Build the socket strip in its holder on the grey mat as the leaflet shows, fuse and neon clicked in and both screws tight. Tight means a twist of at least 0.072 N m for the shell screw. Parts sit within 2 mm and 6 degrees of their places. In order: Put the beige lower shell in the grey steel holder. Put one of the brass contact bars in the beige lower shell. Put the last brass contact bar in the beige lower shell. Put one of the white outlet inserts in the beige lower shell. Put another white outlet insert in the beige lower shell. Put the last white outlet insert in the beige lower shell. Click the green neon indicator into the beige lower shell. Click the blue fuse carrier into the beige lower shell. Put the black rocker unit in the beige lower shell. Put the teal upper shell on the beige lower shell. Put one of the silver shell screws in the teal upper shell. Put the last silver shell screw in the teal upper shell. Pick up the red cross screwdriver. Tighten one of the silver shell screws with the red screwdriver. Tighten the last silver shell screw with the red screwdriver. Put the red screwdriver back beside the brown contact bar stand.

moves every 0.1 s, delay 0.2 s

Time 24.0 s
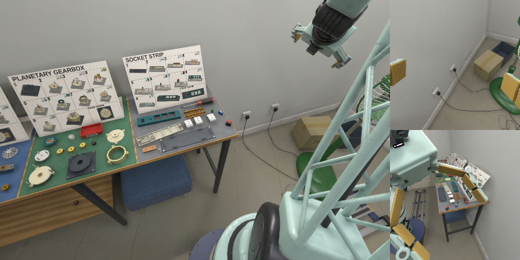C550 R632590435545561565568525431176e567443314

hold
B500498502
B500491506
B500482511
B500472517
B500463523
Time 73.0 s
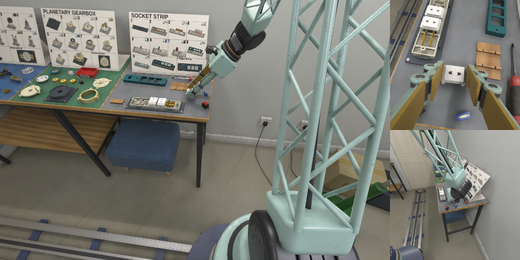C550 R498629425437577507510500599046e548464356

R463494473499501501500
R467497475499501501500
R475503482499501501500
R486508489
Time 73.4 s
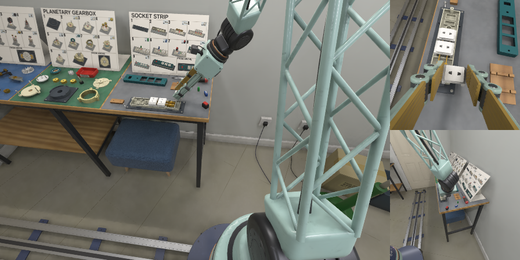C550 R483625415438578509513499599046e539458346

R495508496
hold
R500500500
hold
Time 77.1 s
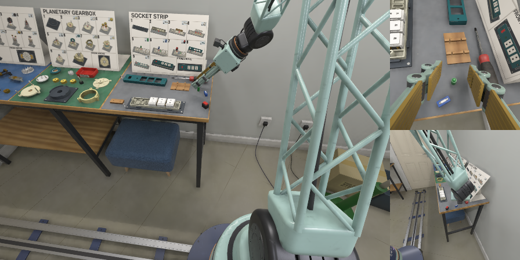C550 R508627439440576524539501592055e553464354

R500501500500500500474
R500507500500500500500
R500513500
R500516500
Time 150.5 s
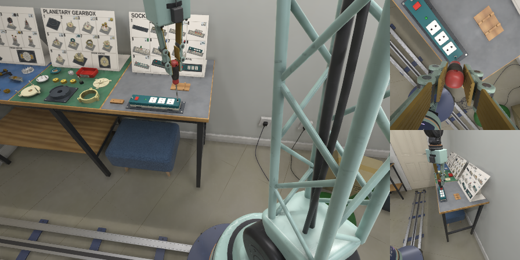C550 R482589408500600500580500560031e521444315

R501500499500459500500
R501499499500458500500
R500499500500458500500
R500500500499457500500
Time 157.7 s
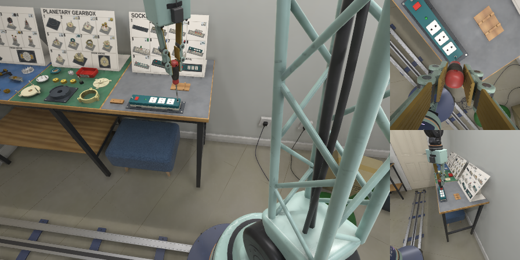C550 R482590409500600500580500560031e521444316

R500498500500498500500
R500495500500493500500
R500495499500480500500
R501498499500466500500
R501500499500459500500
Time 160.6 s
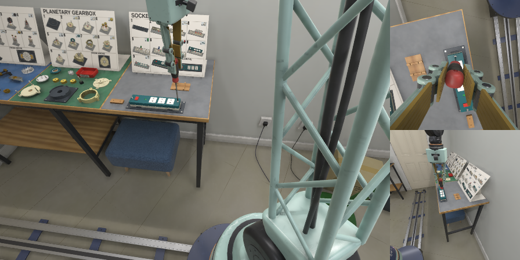C550 R483588409500600500459500409031e522444315

R499501501500458500500
R499500500500457500500
R499499500500457500500
R500499500500467500500
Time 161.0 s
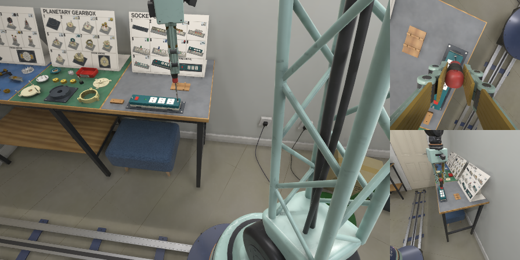C550 R482588409500600500520500402031e522444315

R500500500500483500500
R500500500
hold
hold
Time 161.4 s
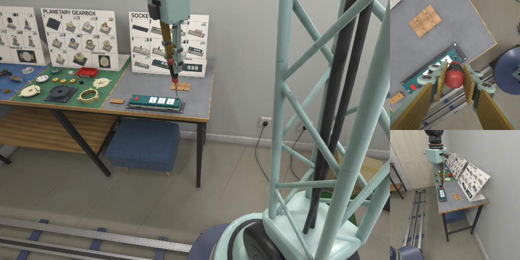C550 R482588409500600500562500421031e522444315

R500503500
R500507500500501500500
R500506500500507500500
R500502500500516500500
R500502500500528500500
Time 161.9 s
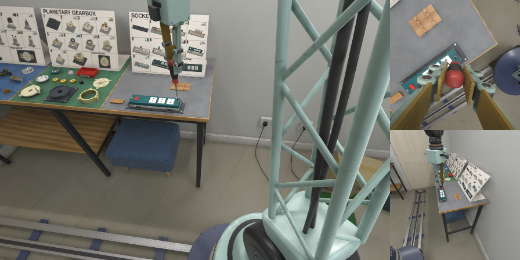C550 R482590409500600500562500421031e521444316

R501502500500537500500
R501502500500541500500
R501502499500542500500
R501502499500543500500
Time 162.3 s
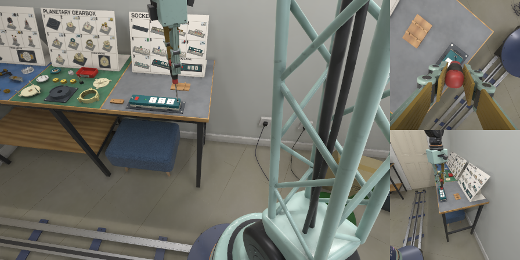C550 R482590409500600500530500404031e521445316

R501502499500543500500
R501502499500542500500
R500502500500542500500
R500502499500542500500
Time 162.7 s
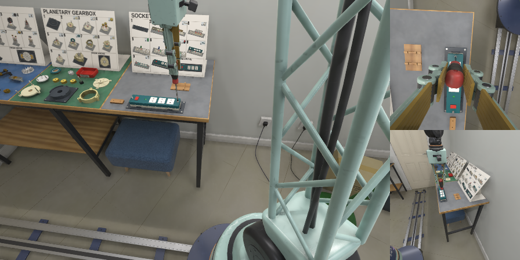C550 R483590409500600500469500405031e522444316

R500502499500543500500
R500502499500543500500
R500502499500542500500
R500502499500542500500
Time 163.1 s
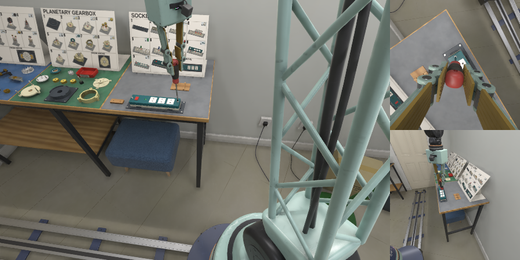C550 R483590409500600500420500440031e522444315

R500502499500542500500
R500502499500542500500
R500502499500542500500
R500502500500543500500
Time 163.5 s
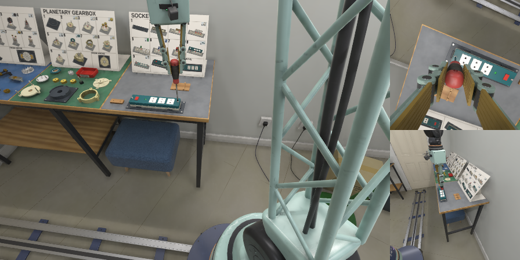C550 R483590408500600500400500497031e522444315

R499502500500543500500
R499502500500542500500
R499502499500542500500
R500502499501542501500
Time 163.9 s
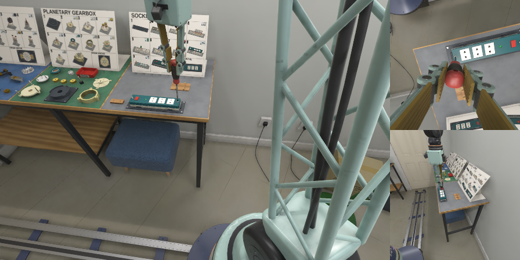C550 R483590408500600500417500556031e521444315

R500502500500543501500
R499502501500543501500
R499502501500543500500
R499502500500542500500
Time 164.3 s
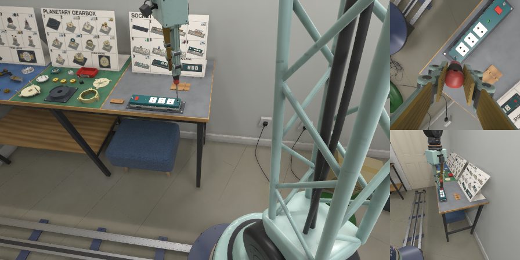C550 R482590408500600500464500593031e521444315

R500502500500542501500
R500502500500542501500
R500502500500542500500
R499502500500543500500
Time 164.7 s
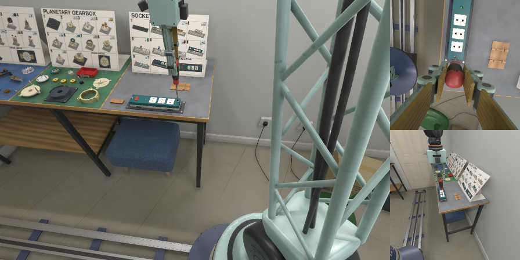C550 R482590408500600500524500597031e521444315

R500502501500540500500
R500502500500525500500
R500502500500510500500
hold
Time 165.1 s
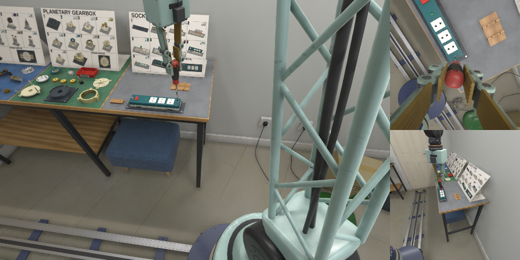C550 R482590409500600500575500566031e521444316

hold
R500498500500498501500
R501495499500494501500
R501495499500480500500
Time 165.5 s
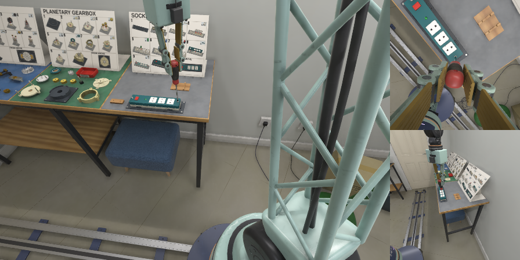C550 R482590409501600500580500560031e521444316

R500497499500466500500
R500500500500458500500
R501500499500457500500
R501500499500458500500
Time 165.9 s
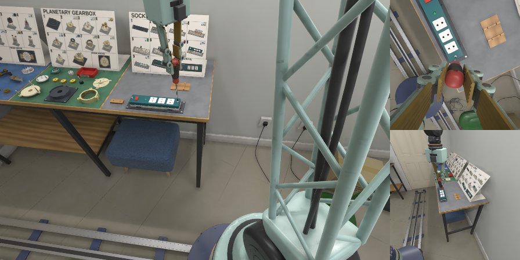C550 R482588408500600500561500579031e522444314

R500499499500458500500
R500500500500458500500
R501500500500459500500
R501500500500460500500
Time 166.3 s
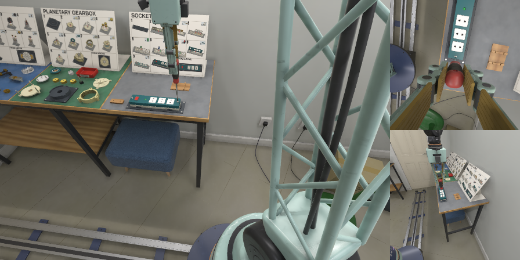C550 R482588408500600500503500600031e522444314

R501499500500460500500
R501500500500460499500
R501500500500459499500
R500500500500459500500
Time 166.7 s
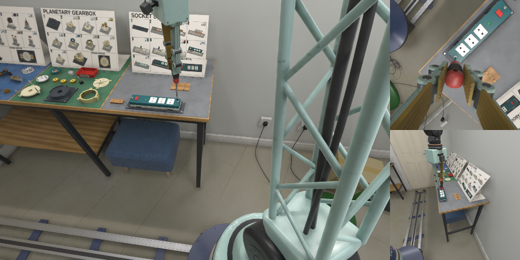C550 R482588408500600500446500584031e522444314

R501500501500460500500
R501500501500460500500
R500500501500460500500
R500499500500459500500
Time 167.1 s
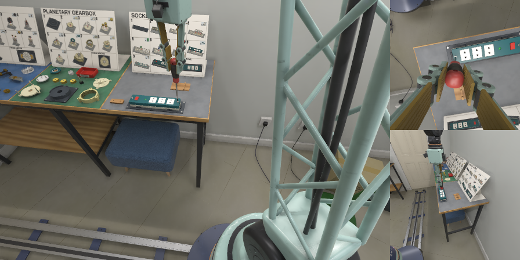C550 R483588408500600500408500539031e522444314

R500499501500458500500
R500500501500457500500
R500500501500457500500
R500500501500458500500
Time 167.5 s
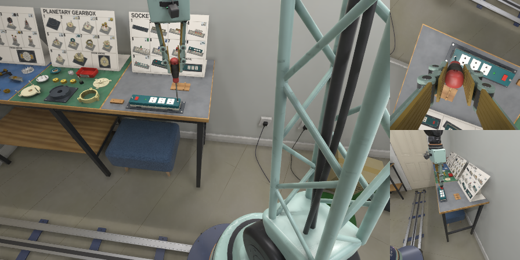C550 R483588408500600500402500480031e522444314

R500499501500458500500
R500500501500457500500
R500500500500457500500
R499500500501457500500
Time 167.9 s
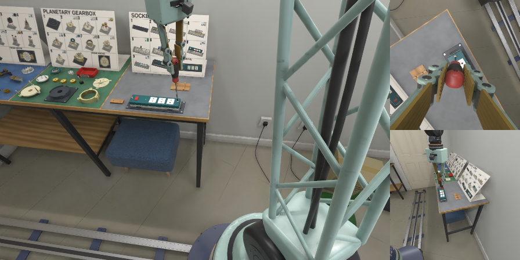C550 R483588409500600500432500426031e522444315

R499500501501458500500
R499499500500458500500
R499500500500457500500
R499500500500457500500
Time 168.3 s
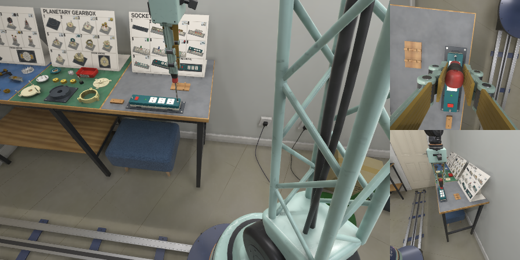C550 R483588409500600500489500401031e522444315

R500500500500458500500
R500499500500467500500
R500499500500483500500
hold
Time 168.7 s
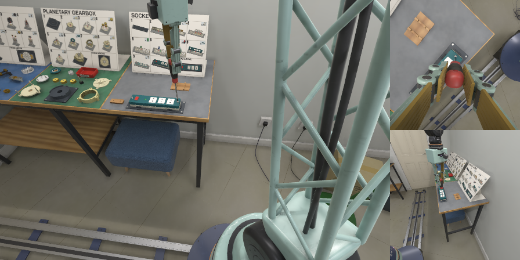C550 R482588409500600500549500413031e522444315

hold
R500504500500500500500
R500507500500501500500
R500506501500507500500
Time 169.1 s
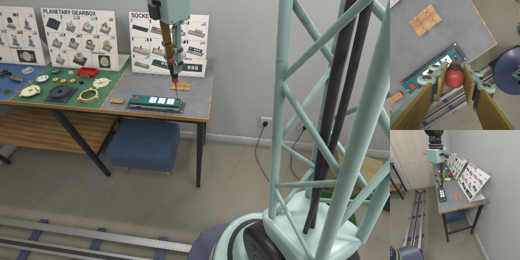C550 R482588409500600500562500421031e522444315

R500502500500516500500
R500502500500528500500
R501502500500537500500
R501502500500541500500
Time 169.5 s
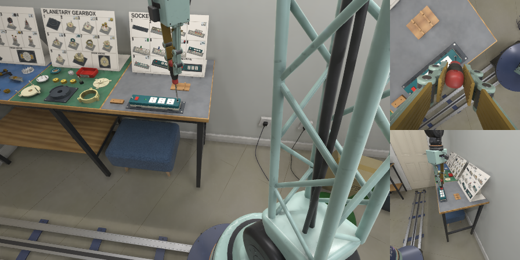C550 R482590409500600500553500415031e521445316

R501502499500542500500
R501502499500543500500
R501502499500543500500
R501502500500542500500
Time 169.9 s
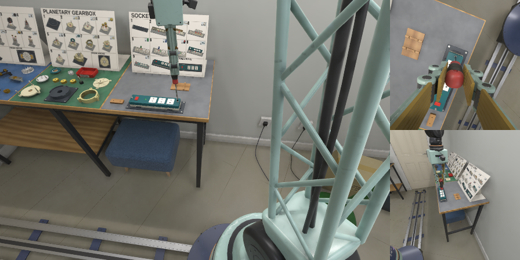C550 R483590409500600500500500400031e521445316

R500502499500542500500
R500502499500543500500
R500502499500543500500
R500502499500542500500
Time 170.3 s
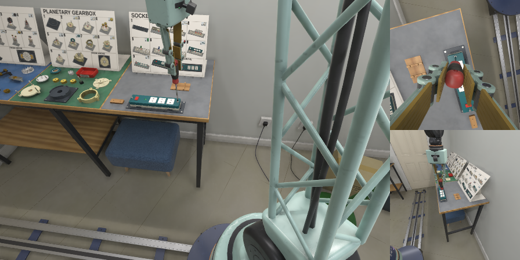C550 R483590409500600500442500419031e522444316

R500502499500542500500
R500502499500542500500
R500502500499543500500
R500502500499543500500
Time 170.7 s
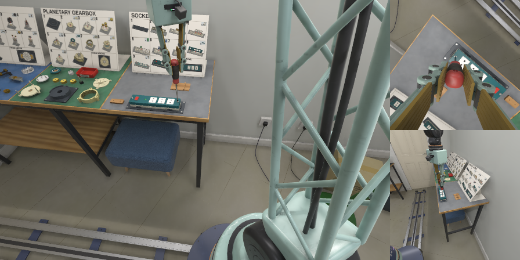C550 R483590409500600500406500467031e522444315

R500502499500542500500
R500502498500542500500
R499502499500543500500
R499502500499543500500
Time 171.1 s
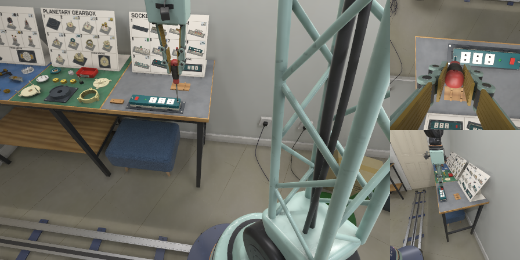C550 R483590408500600500404500528031e522444315

R499502500499542500500
R499502500500542500500
R499502499500542500500
R499502500500543500500
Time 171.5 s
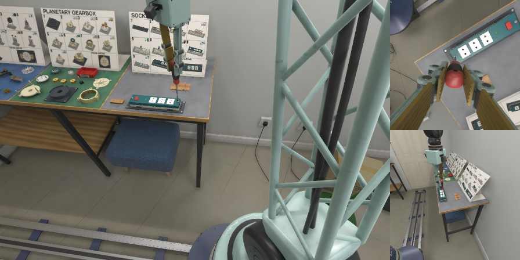C550 R482590408500600500437500578031e521444315

R500502500500542501500
R500502500500542501500
R500502500500542501500
R499502501500543500500
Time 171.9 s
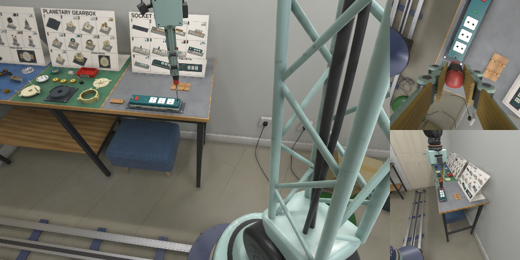C550 R482590408501600500494500600031e521444315

R499502501499543500500
R500502501500543501500
R501502500500540501500
R501502500500525501500
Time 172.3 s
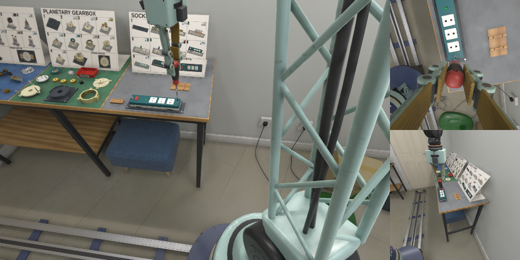C550 R482590408501600500553499585031e521444315

hold
hold
hold
R500498499500499500500
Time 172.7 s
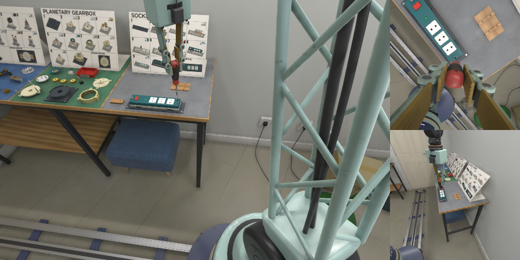C550 R482590409500600500580500560031e521444315

R499495499500494500500
R500495499500480500500
R500498500500466500500
R501500500500459500500
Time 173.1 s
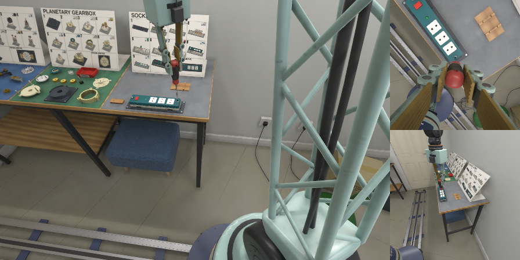C550 R482589408500600500578500563031e521444315

R501500499500457500500
R501499499500457500500
R500499500500458500500
R500500500499459500500
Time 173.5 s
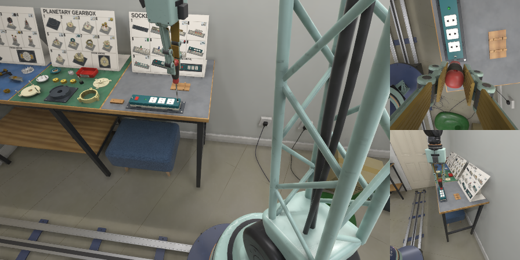C550 R482589408500600500533500594031e522444314

R501500500499459500500
R501500500500459500500
R501500500500460500500
R501500500501460500500
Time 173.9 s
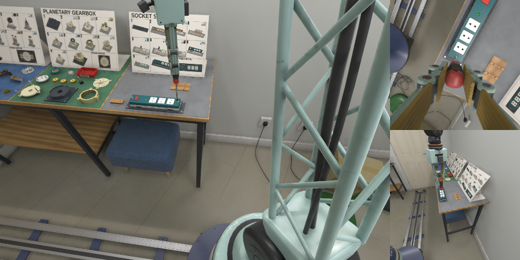C550 R482589408500600499473501596031e522444315

R501500500500460500500
R501499500500459500500
R500500501500459500500
R500500500500459500500
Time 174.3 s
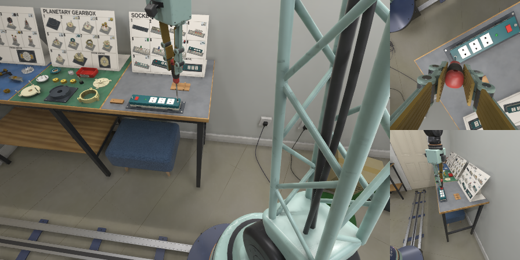C550 R483589408500600500424500565031e522444314

R500500500500460500500
R501500501500459500500
R500500501500458500500
R500500501500457500500
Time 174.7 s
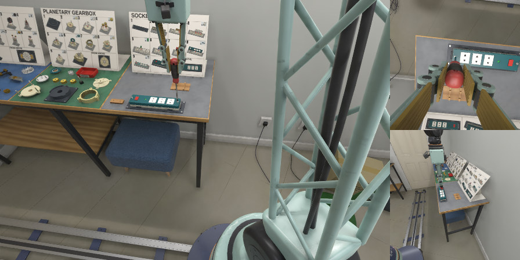C550 R483589408500600500401500510031e522444315

R500499501501457500500
R500499501501458500500
R500499500500458500500
R500500500500457500500
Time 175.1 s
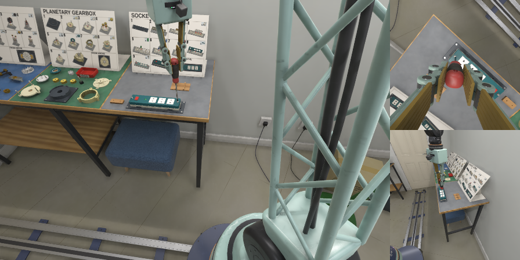C550 R483589409500600500413500450031e522444315

R499500501500457500500
R499500501500457500500
R499500501500458499500
R500500500500457500500
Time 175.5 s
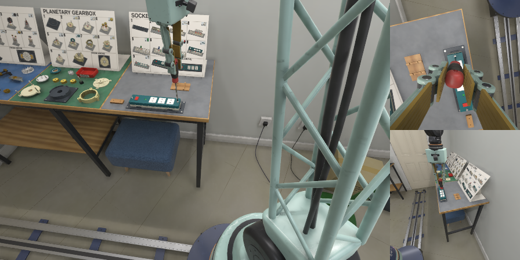C550 R483588409500600500459500409031e522444315

R499500500500457500500
R499500500500458500500
R499499500500458500500
R500499500500467500500
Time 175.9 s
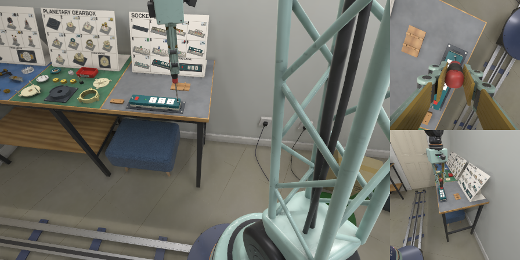C550 R482589409500600500521500402031e521444315

R500500500500483501500
hold
hold
R500499500500500500500
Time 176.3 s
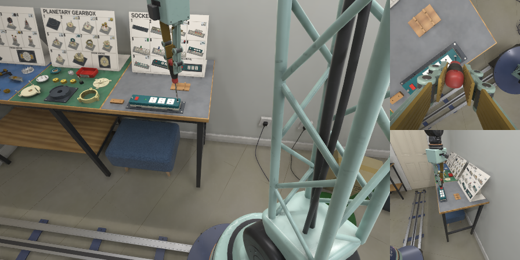C550 R482589409500600500562500421031e522444315

R500501500
R500505500
R500507500500504500500
R500504500500511500500
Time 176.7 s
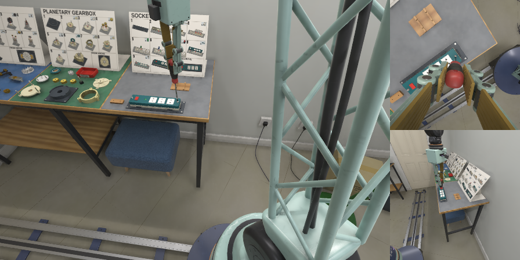C550 R482589409500600500562500421031e522444315

R500502500500522500500
R501502500500533500500
R501502500500540500500
R501502499501542500500
